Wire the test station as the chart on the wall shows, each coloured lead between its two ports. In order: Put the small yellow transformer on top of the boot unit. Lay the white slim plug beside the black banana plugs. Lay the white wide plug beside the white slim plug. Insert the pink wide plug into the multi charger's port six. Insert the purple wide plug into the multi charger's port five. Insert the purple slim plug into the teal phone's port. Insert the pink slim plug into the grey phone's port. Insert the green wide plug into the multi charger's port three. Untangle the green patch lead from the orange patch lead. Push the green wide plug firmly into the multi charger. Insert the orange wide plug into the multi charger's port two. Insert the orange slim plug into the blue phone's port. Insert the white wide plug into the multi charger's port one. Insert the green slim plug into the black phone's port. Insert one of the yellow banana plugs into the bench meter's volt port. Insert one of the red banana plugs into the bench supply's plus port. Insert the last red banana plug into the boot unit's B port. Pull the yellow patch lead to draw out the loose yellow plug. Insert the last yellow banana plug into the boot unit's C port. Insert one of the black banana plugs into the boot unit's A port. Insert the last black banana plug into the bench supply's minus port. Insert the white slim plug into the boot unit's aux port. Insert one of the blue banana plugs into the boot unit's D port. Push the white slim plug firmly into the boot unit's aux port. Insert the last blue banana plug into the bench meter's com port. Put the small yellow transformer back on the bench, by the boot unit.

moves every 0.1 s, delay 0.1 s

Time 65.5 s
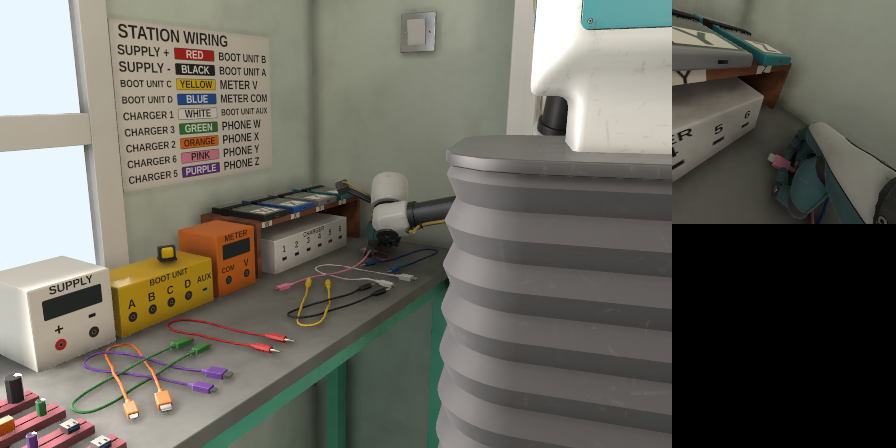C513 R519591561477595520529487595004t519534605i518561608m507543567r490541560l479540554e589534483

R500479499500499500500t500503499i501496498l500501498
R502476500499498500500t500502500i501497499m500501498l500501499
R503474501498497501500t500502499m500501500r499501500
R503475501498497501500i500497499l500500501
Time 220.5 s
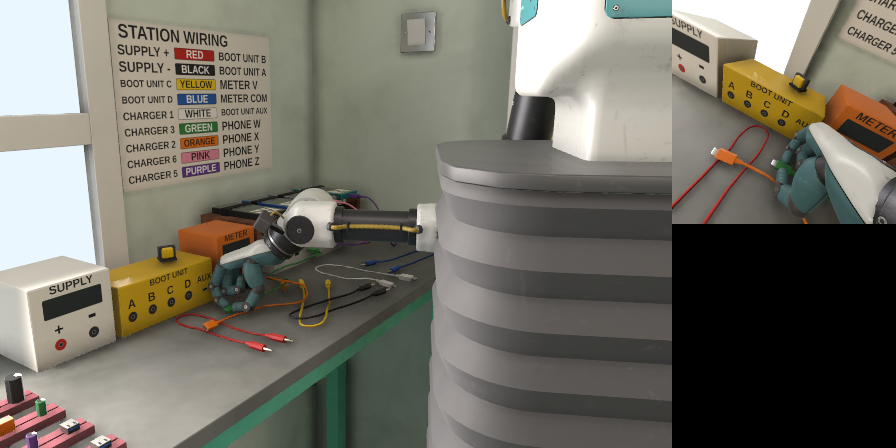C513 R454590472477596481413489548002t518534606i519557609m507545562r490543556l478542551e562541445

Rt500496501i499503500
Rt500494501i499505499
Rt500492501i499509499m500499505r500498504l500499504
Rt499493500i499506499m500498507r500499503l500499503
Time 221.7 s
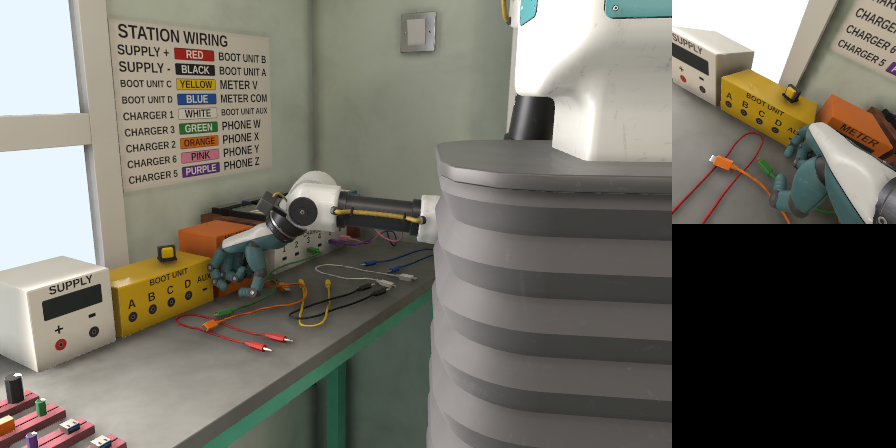C513 R456582473478596481413489547015t517526607i517567608m507544574r490540566l479539560e564540446

R523492517500483500500t500501499
R524494517500482500500
R524494516500481500500
R522493515500482500500
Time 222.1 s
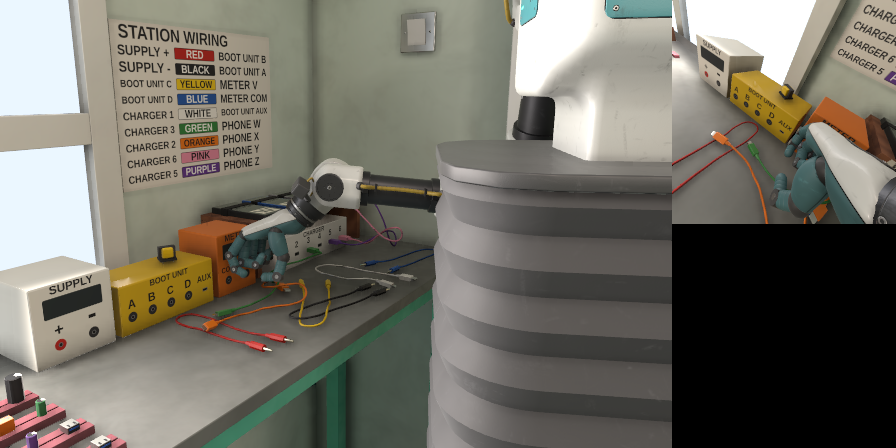C513 R465579480483596477404489527015t517526606i517568608m507544574r490540566l479539560e573536463

R514494509499489500500
R506497503499495500500
hold
R499499499
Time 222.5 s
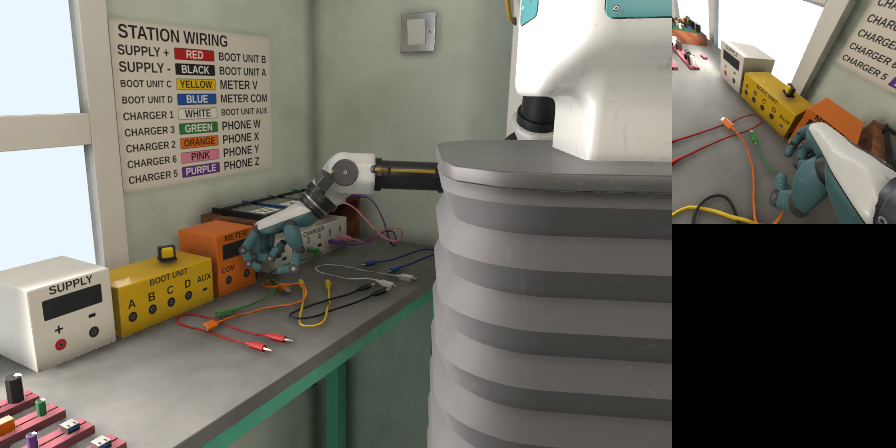C513 R470578483486596474401489513015t517527606i517568608m507544574r490540566l479539560e579528476

hold
R496500497500504500500t500501500i500498499
R490502491500510500500t500504499i500495498m500500499r500500499l500500499
R484504486500515500500t500501500i500498499m500499500r500501500l500501500
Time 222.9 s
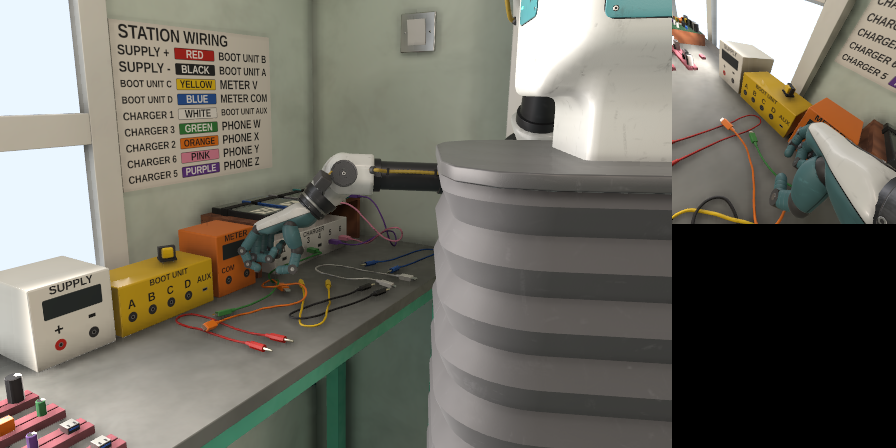C513 R469578483485596474402489516014t517527606i517567608m507544574r490540566l479539560e578529475

R480504484501518500500t500504499i500496499m500500499r500500498l500501499
R480504484501518500500t500499500i500499500m500500501r500500501l500500501
R480504484500518500500t501503499i501496499m500500498r500500499l500500499
R481504484500518499500t500499501i500500501m500500501r500500501l500499500
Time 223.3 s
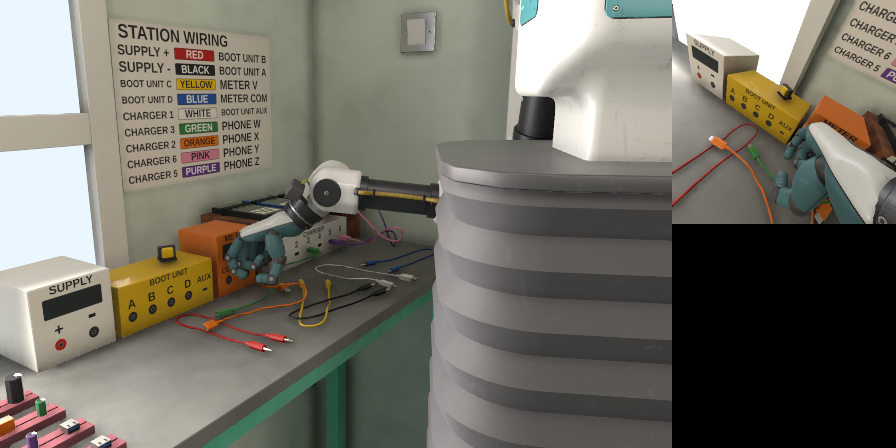C513 R462580477480596478408489538009t517529605i518563607m507544574r490540566l479539559e572537459

R480504484501518500500t500504499i500497499m500500499r500500499l500500498
R484503487501514500500t500500501i500502501m500500502r500500501l500500501
R492502492i500502501
R498499497t500498501
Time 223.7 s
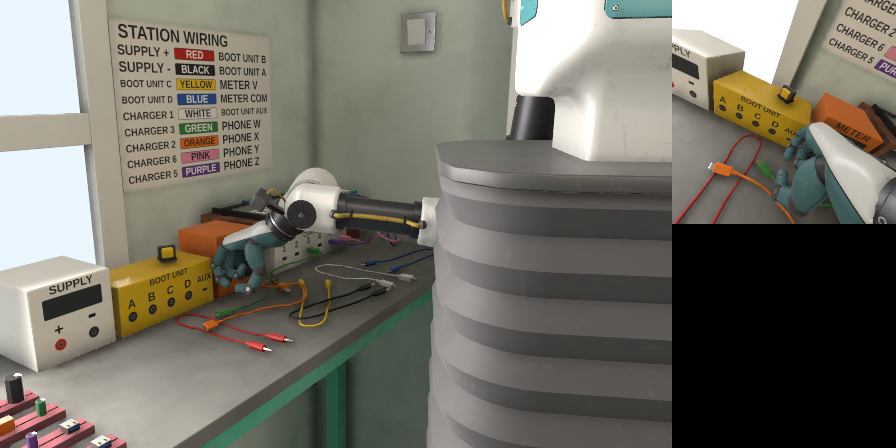C513 R455582472476596483418490557007t518532606i518563607m507543574r490540566l478539559e564541443

hold
hold
hold
hold
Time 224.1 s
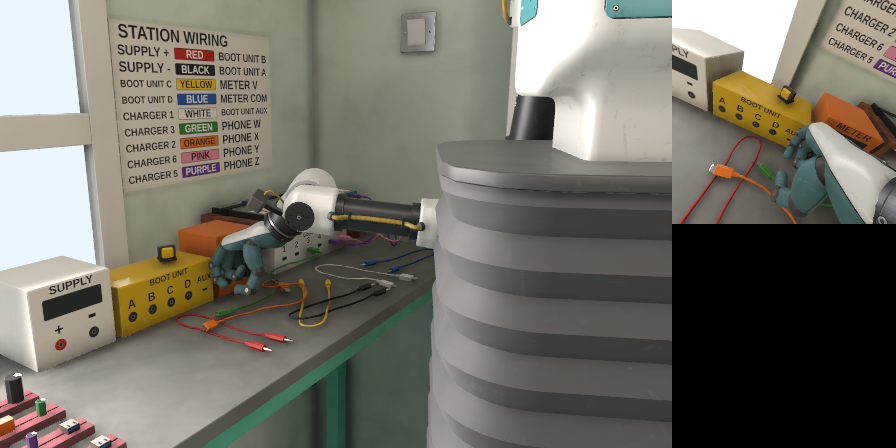C513 R455582472476596483419490557009t518530606i518564608m507543575r490540566l478539560e563541442

R497505496
R495511493
R494515490
R494514490500499500500
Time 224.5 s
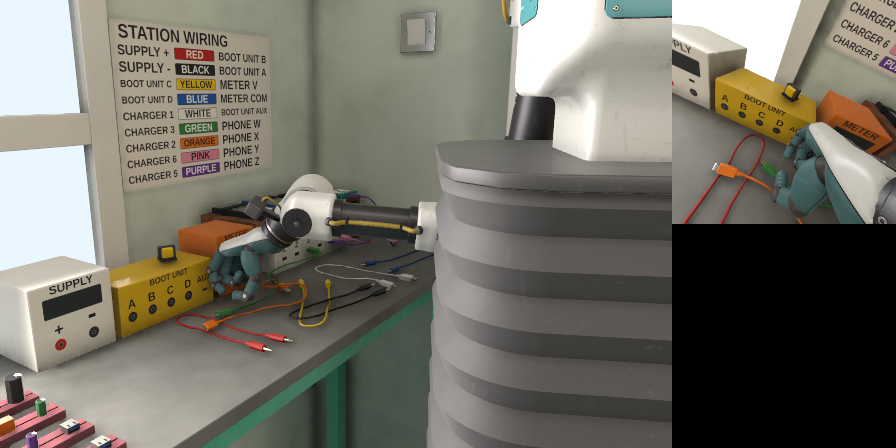C513 R454585470476596483418490557009t518530606i518564608m507543575r490540566l478539560e562541441

R496514494
R498514497
R500511499
R500506499
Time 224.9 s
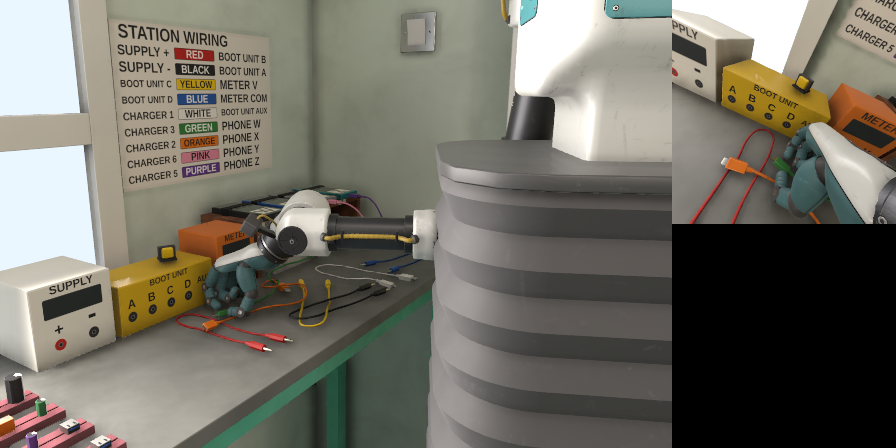C513 R453591468476596483418490556009t518530606i518564608m507543575r490540566l478539560e560541438

R501505499
hold
Rt499504501i500495500
hold
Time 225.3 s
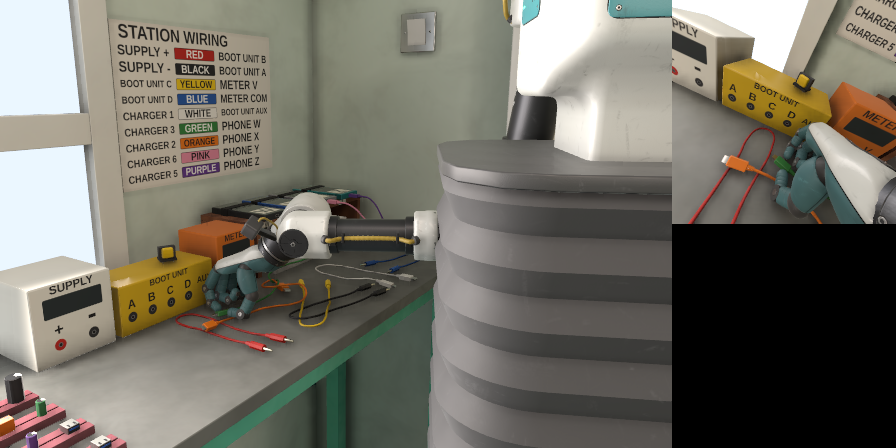C513 R453591468476596483418489556008t518531605i518564608m507543575r490540566l478539560e560541438

Ri500495500
Ri501495500
Rt500500501i501498499m500500499
Rt500503499i501495497m500500497r500500498l501500498
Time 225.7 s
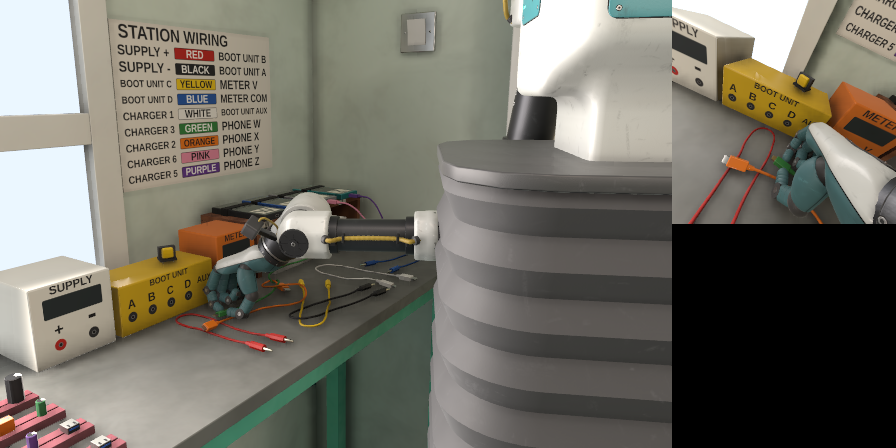C513 R453591468476596483418489556003t518533605i518559609m507543575r490540566l478539560e560541438

Rt500507498i501492496r500500497
Rt500507498i501492496m500500497l501500497
R500501499m500500497r500500497
R499498499t500507498m500500497r500500497l501500497
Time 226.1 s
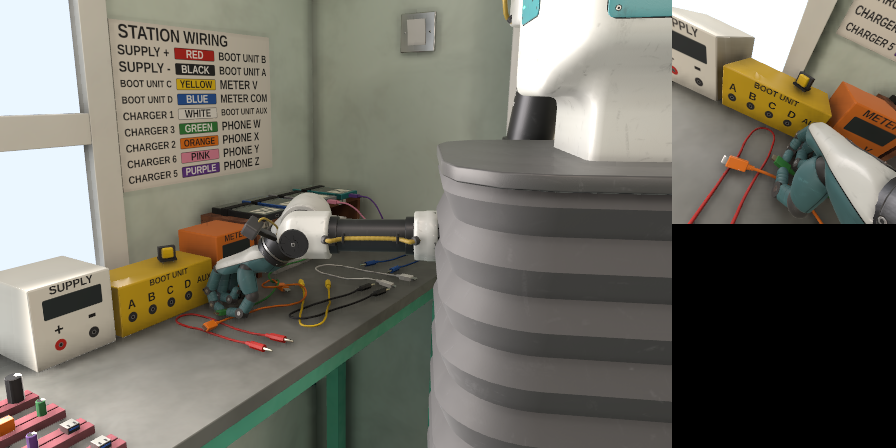C513 R453591468476596483418489556002t519534605i519557607m507544571r490540563l479539557e560541438

R499494500i501493497m500500497r500500497
R500489500m500500497r500500497l500500498
R500486499t500506497m500500497r500500497l500500498
R500483498t500504498i501496498m500500497l500500498
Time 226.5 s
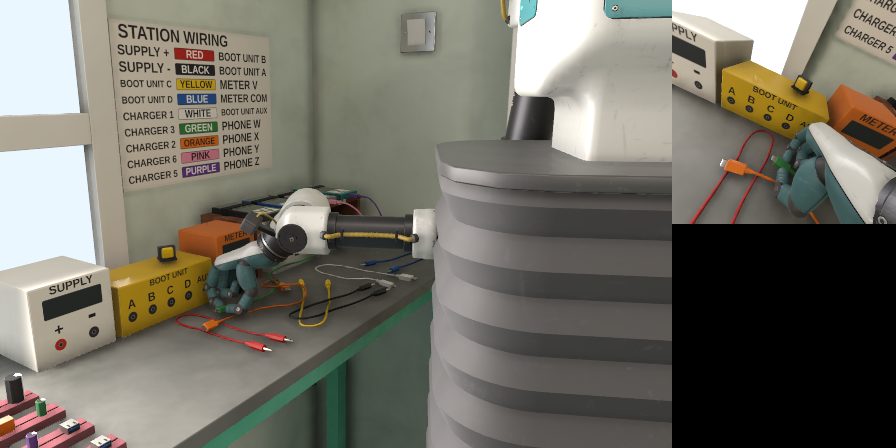C513 R453589468476596483418490556002t518534606i519557607m507544567r490540560l479539554e560541438

R500485498t500503499i500497499r500501498l500501498
Rm500501499l500501499
Ri501496499r499502500l500501500
Ri501496498l500501500
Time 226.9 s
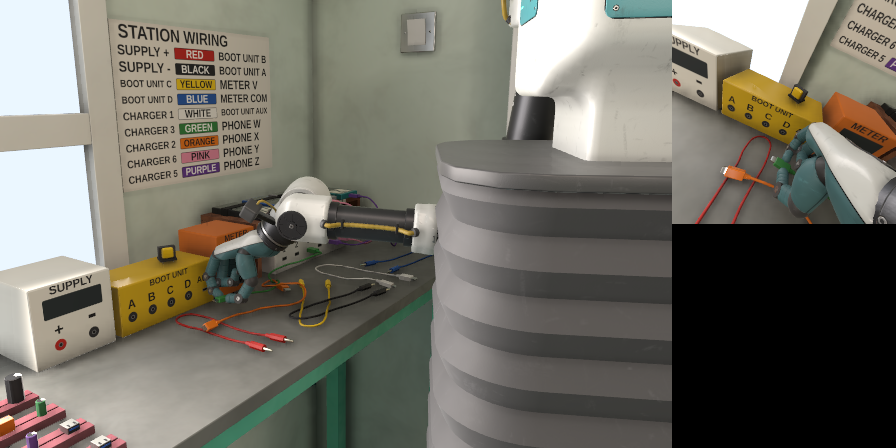C513 R453585468476596483418490556002t517534606i518557608m507544565r491541557l479540552e561541438

hold
hold
R500490496499498501500t501506497i501494497r500501499
R499478492497494502500m500500499
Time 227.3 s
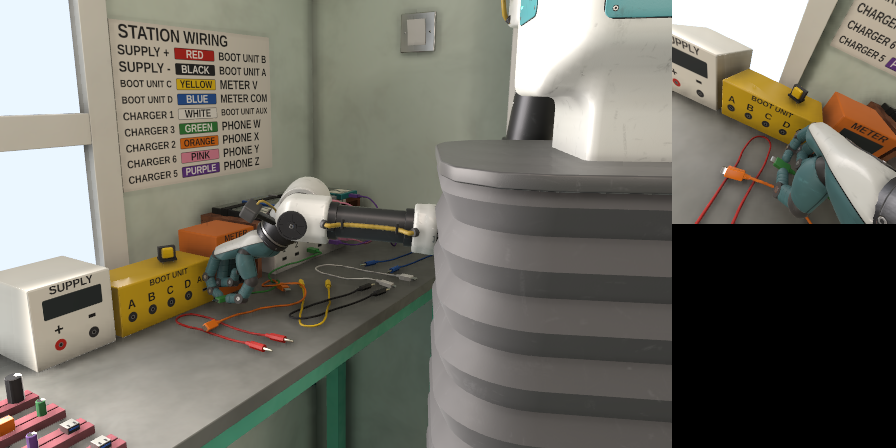C513 R453585468476596483418490556003t517534606i519557608m507545565r490542558l478541552e561541438

R499468488496491503500t501507497i501493497r500501498l500501499
R499465486495490503500
R499465485495491503500m500500499
R498465485495491503500t501508496i501492496
